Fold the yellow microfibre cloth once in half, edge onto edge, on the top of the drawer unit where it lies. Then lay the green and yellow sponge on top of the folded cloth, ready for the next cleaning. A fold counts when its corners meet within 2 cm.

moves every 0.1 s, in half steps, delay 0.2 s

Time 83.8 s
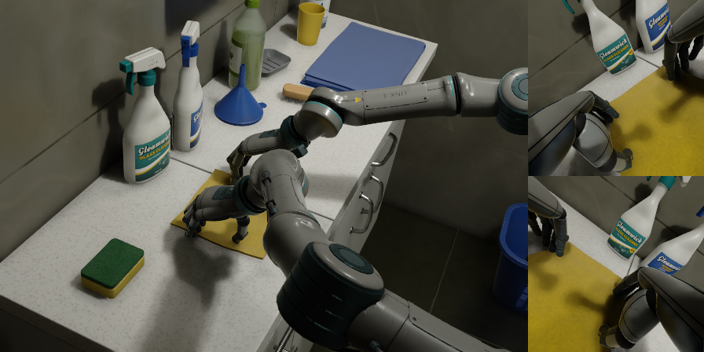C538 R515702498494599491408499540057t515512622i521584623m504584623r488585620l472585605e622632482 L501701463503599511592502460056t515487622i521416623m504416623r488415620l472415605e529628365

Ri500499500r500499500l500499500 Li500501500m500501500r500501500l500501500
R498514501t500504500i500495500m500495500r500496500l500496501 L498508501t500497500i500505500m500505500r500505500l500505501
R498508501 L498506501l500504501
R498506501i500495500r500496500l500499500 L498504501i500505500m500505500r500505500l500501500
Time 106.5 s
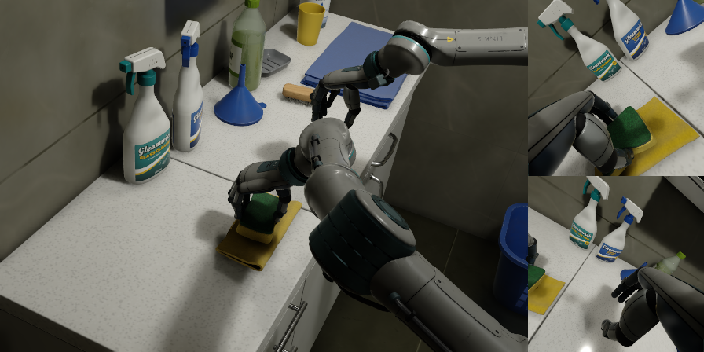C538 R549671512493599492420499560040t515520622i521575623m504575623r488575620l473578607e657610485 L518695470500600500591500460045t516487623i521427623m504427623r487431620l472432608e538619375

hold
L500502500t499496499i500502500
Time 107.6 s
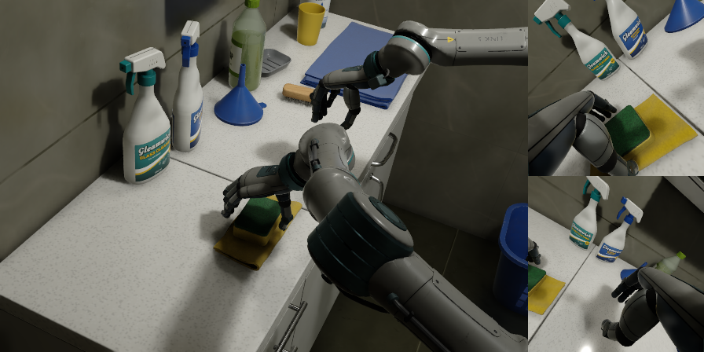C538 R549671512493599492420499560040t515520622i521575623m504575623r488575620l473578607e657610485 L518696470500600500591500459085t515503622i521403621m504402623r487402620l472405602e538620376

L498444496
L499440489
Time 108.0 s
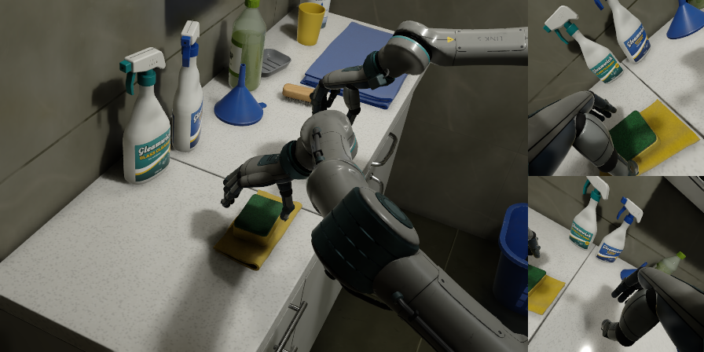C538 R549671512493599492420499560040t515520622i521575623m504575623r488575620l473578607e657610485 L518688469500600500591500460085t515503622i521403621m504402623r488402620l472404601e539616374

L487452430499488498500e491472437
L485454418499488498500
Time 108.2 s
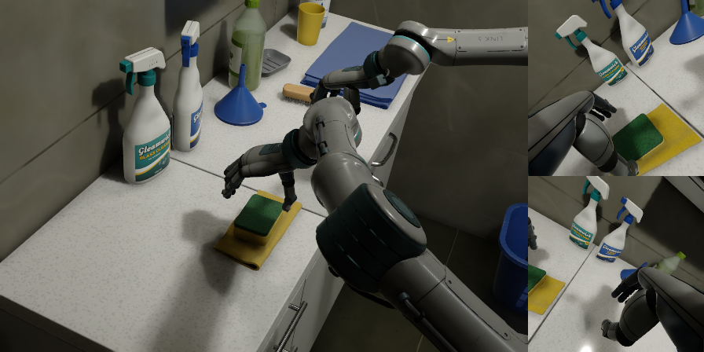C538 R549671512493599492420499560040t515520622i521575623m504575623r488575620l473578607e658610485 L517682467500600500592500461085t515503622i521403621m504402623r488402620l472404601e539612371

L485458413500488500500
L485462418500488500500
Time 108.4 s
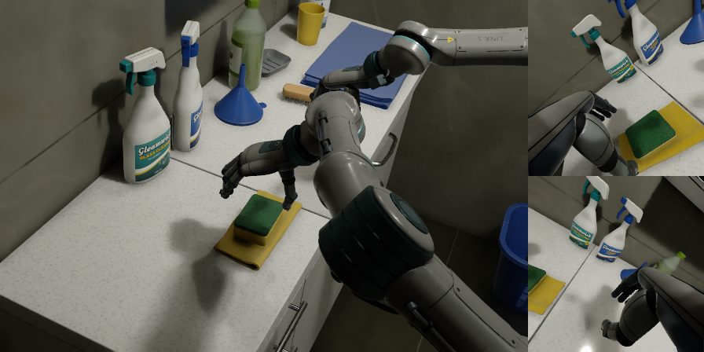C538 R549671512493599492420499560040t515520622i521575623m504575623r488575620l473578607e658610485 L516676459500600500594500465085t515503622i521403621m504402623r488402620l472403601e538609364

L489468434497490499500
L493478454497492499500
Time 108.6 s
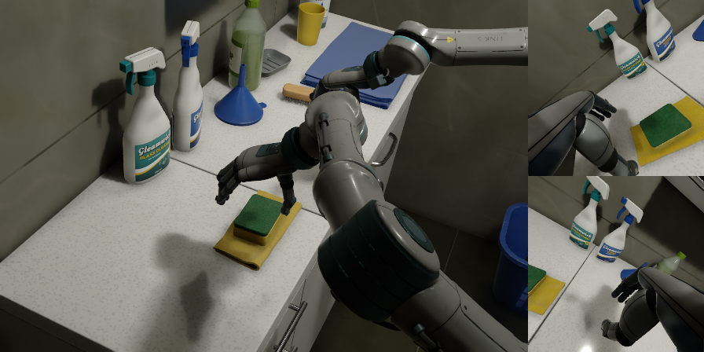C538 R549671512493599492420499560040t515520622i521575623m504575623r488575620l473578607e658611485 L514672450500600501595501469085t515503622i521403621m504402623r488402620l472403601e537606355

L495490478
hold
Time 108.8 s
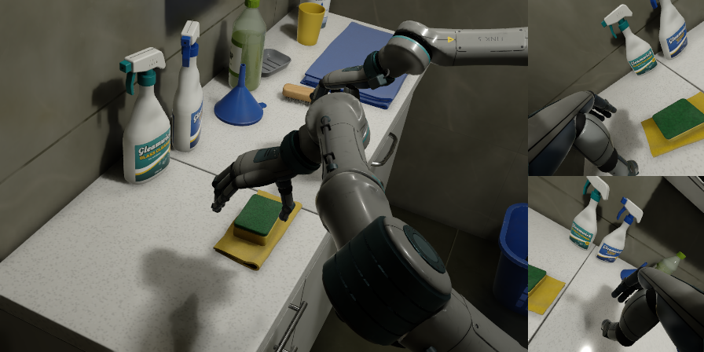C538 R549670512493599492420499560040t515520622i521575623m504575623r488575620l473578607e658611485 L513668442500600501596501473085t515503622i521403621m504402623r488402620l472403601e538604348

hold
hold
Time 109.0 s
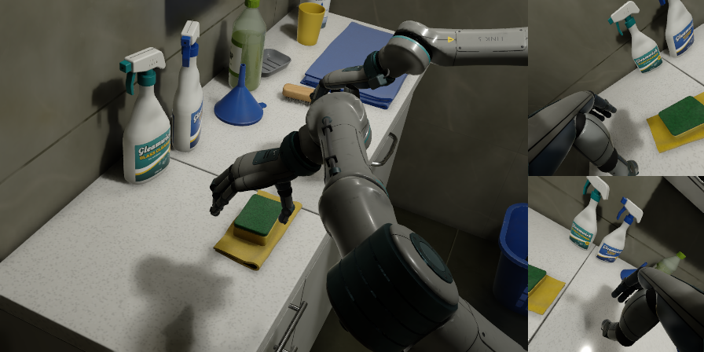C538 R549670512493599492420499560040t515520622i521575623m504575623r488575620l473578607e658611485 L513666439500600501597500475085t515503622i521403621m504402623r488402620l472403601e538603345

hold
hold
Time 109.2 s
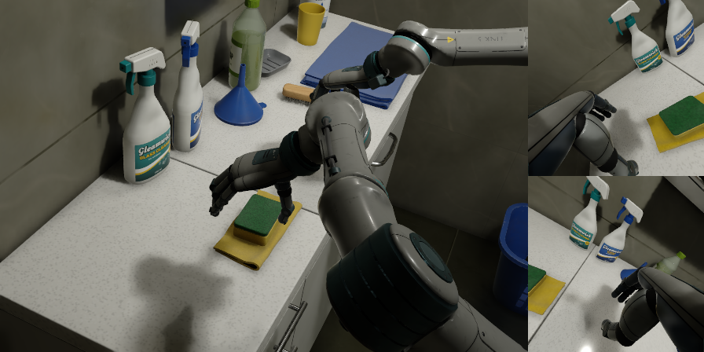C538 R549671512493599492420499560040t515520622i521575623m504575623r488575620l473578607e658610485 L513666439500600500597500475085t515503622i521403621m504402623r488402620l472403601e538603345

L500500500
hold
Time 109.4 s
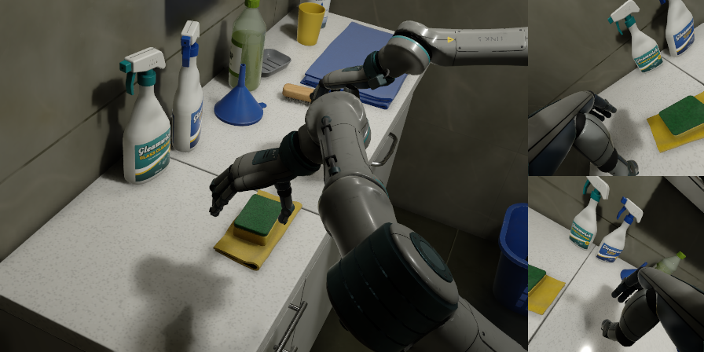C538 R549671512493599492420499560040t515520622i521575623m504575623r488575620l473578607e658610485 L513666439500600500597500475085t515503622i521403621m504402623r488402620l472403601e538603345

hold
hold
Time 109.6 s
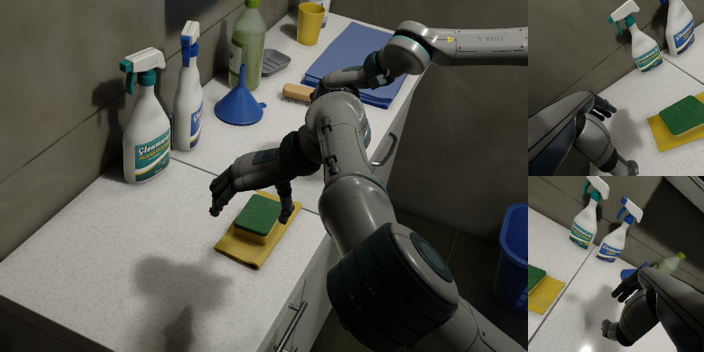C538 R549671512493599492420499560040t515520622i521575623m504575623r488575620l473578607e658610485 L513666439500600500597500475085t515503622i521403621m504402623r488402620l472403601e538603345

hold
hold
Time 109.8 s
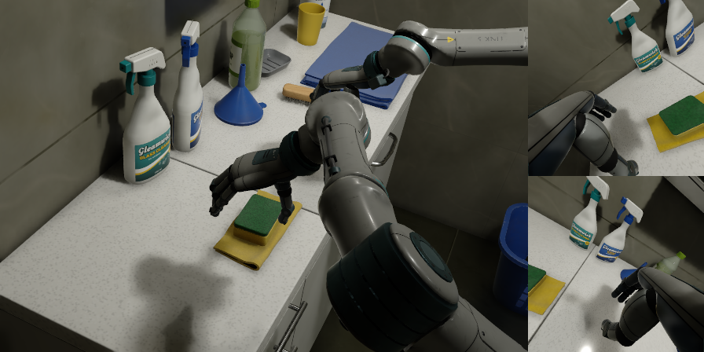C538 R549671512493599492420499560040t515520622i521575623m504575623r488575620l473578607e658610485 L513666439500600500597500475085t515503622i521403621m504402623r488402620l472403601e538603345

hold
hold
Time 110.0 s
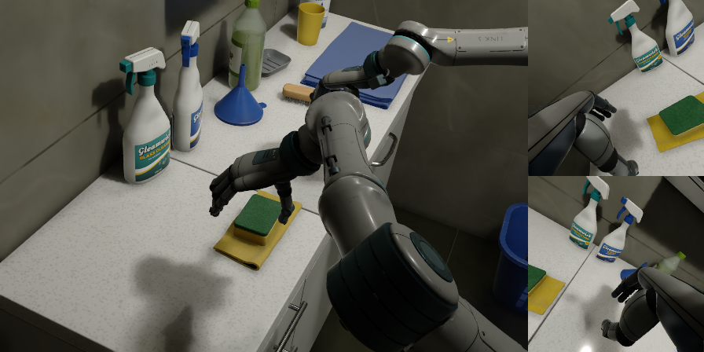C538 R549671512493599492420499560040t515520622i521575623m504575623r488575620l473578607e658610485 L513666439500600500597500475085t515503622i521403621m504402623r488402620l472403601e538603346

done
